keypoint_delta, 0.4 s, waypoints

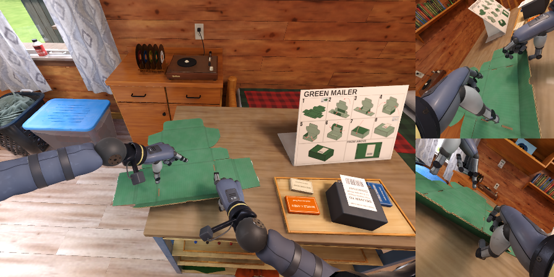R 33 590 313, -18 88 43, -17 -46 87, 30, tips 16 16 107, 16 78 108, 6 43 75, -10 41 66, -21 39 59. L -121 533 367, 16 98 7, -77 17 -61, 71, tips 15 12 123, 15 -105 124, 7 -43 74, -10 -40 66, -22 -39 59. Base. Head -12 46. Camera 632, 0 72 69, 100 0 0

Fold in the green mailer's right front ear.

R495498503512504493512502502t500500500i500500500m500500500r500500500l500500500 L512521533471494508488511468t500500500i500499500m500500500r500500499l500500500 B500500500
